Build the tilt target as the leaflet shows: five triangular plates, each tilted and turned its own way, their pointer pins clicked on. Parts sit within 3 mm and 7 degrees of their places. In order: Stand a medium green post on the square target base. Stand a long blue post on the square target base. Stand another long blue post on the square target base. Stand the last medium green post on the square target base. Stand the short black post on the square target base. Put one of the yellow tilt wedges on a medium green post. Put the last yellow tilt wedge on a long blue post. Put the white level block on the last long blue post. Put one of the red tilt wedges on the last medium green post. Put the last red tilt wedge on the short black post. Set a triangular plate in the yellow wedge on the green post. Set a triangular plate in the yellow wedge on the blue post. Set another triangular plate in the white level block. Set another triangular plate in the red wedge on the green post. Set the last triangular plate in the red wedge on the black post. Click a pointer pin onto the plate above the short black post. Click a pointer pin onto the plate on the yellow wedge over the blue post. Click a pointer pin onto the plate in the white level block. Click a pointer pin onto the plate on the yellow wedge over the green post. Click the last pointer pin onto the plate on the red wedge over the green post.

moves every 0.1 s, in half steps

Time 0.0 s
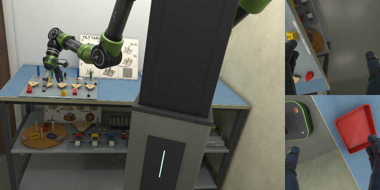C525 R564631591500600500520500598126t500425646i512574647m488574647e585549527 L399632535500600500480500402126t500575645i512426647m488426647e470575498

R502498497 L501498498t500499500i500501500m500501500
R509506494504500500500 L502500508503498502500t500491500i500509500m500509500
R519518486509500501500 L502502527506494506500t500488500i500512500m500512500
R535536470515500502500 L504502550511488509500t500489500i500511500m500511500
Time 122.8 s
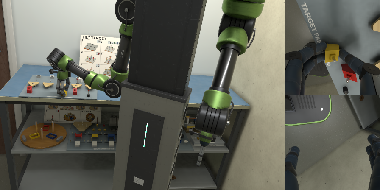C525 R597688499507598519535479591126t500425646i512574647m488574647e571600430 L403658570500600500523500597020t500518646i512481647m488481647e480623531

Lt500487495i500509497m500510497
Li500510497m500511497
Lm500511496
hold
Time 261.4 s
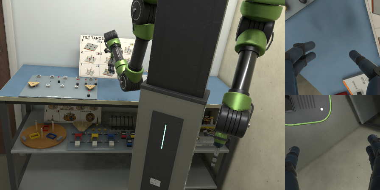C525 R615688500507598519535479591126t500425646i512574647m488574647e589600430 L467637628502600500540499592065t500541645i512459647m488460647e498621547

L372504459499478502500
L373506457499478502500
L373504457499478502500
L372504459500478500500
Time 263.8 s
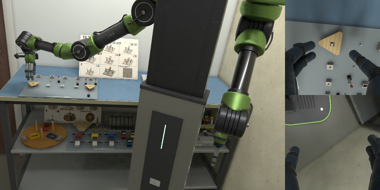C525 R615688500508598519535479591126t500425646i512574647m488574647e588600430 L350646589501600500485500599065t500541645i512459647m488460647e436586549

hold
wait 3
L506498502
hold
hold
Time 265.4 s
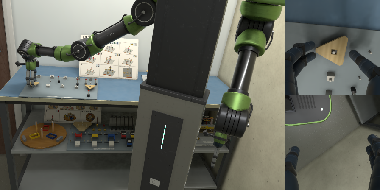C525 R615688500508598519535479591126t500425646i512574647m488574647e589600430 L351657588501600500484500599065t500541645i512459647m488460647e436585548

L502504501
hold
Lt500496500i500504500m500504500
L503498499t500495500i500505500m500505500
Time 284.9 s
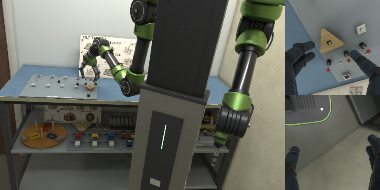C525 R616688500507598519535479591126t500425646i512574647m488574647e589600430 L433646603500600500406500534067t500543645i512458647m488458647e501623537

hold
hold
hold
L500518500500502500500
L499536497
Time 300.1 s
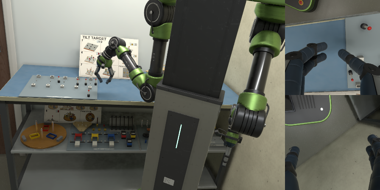C525 R631688503507598519535479591126t500425646i512574647m488574647e604600433 L456640583505600501400505503021t500520645i512482647m488482646e527623529

L386518449498464496500
L399520454498468496500
L422524467498476499500
L446526477
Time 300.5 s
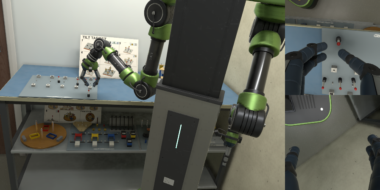C525 R631688503507598519535479591126t500425646i512574647m488574647e604600433 L439644575507600502401508486021t500520645i512482647m488482646e519623535

L471518489499494502500
hold
L498502499
hold
hold
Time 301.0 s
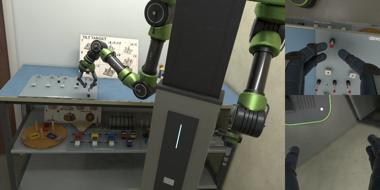C525 R631688503507598519535479591126t500425646i512574647m488574647e604600433 L436646574507600501402507484021t500520645i512482647m488482646e517623536

hold
hold
L504498500
hold
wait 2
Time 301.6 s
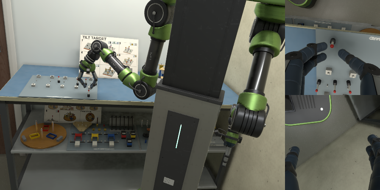C525 R631688503507598519535479591126t500425646i512574647m488574647e604600433 L437646575507600501402507484021t500520645i512482647m488482646e518623535

hold
L501510498
L501524498
L501542498
L501554498
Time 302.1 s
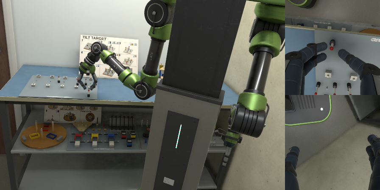C525 R631688503507598519535479591126t500425646i512574647m488574647e604600433 L437649574507600501402507484021t500520645i512482647m488482646e519623535

L501554498
L500548500
L500534500
L502522501
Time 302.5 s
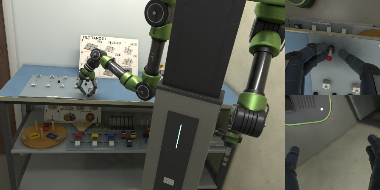C525 R631688503507598519535479591126t500425646i512574647m488574647e604600433 L437658574507600501402507484021t500520645i512482647m488482646e521623533

hold
hold
L501500498
Lt500496500i500505500m500504500
Lt500495500
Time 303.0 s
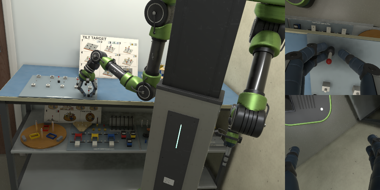C525 R631688503507598519535479591126t500425646i512574647m488574647e604600433 L437659574507600501402507484020t500519645i512482647m488482646e522623533

Lt500495500i500505500m500504500
Lt500495500i500506500m500504500
Lt500495500m500504500
Lm500504500
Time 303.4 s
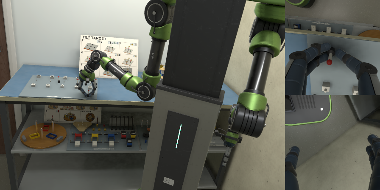C525 R631688503507598519535479591126t500425646i512574647m488574647e604600433 L437659574507600501402507484008t500513646i512489647m488487646e522623533

Lt500496498i500503498m500503499
Lt500491496i500507497m500506498
Lt500489494i500508496m500508496
Lt500491496i500507497m500507497
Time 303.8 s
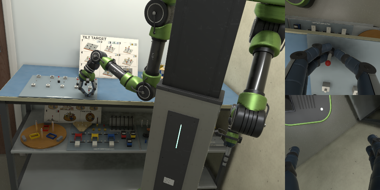C525 R631688503507598519535479591126t500425646i512574647m488574647e604600433 L437659574507600501402507484004t500511645i512491646m488488646e522623533

Li500507497m500509496
Lt500491496i500508497m500510496
Lt500490496i500509497m500511496
hold
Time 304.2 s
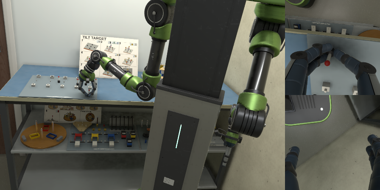C525 R631688503507598519535479591126t500425646i512574647m488574647e604600433 L437659574507600501402507484003t500510644i512492646m488488646e522623533

L502496501
L502488501
L505476503t500490496i500507497m500510496
L520468513
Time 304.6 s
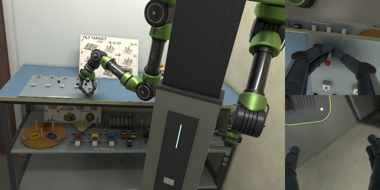C525 R631688503507598519535479591126t500425646i512574647m488574647e604600433 L437658574507600501402507484003t500510644i512492646m488489646e521623533

L542462527t500491497i500506498m500509497
L572464543502502497500t500492497i500505498
L595464556504504493500m500508497
L609468560509508494500t500493497
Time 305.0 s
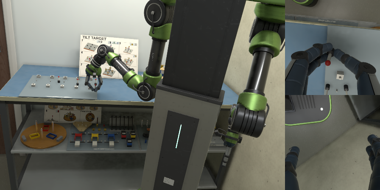C525 R631688503508598519535479591126t500425646i512574647m488574647e604600433 L447651581508600502401508485003t500510645i512492646m488488646e523623532

L613472560513510494500t500494497i500504498m500507497
L613474560515510495500t500494498
L614476559517510496500
L615476557517512496500
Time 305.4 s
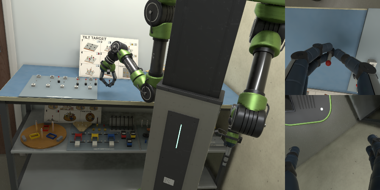C525 R631688503507598519535479591126t500425646i512574647m488574647e604600433 L467647592510599509401511492004t500511645i512492646m488489646e528623526

L615478557517512499500t500493497
L618478556517512499500
L618480556518510502500
L619480555519510503500
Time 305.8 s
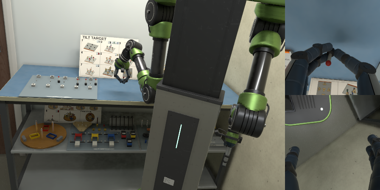C525 R631688503507598519535479591126t500425646i512574647m488574647e604600433 L487643603510598518401510500003t500511645i512492646m488489646e528623520

L619480555521510504500
L620480553521510504500
L619482552523510505500
L619482552523510505500
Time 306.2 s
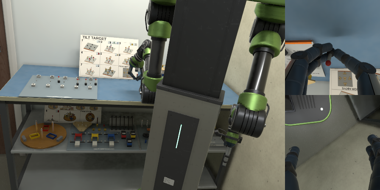C525 R631688503507598519535479591126t500425646i512574647m488574647e604600433 L505640612508596528400506506003t500510645i512492646m488489646e524622518

L621484551525510506500
L621484551527510506500
L623486550527510506500
L623486550526508504500
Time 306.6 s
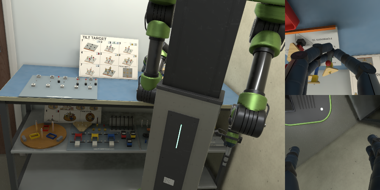C525 R631688503507598519535479591126t500425646i512574647m488574647e604600433 L529636622505590544401499512003t500510645i512492646m488489646e520623521

L622486547524508503500
L614488544519506503500
L601492538514504500500
L579500532
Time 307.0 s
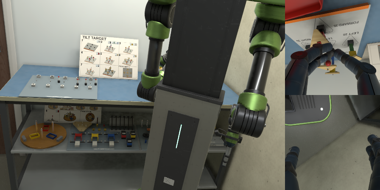C525 R631688503507598519535479591126t500425646i512574647m488574647e604600433 L547634630504584553401495515003t500510645i512492646m488489646e523623531

L558506525503502499500
L534506514
hold
hold
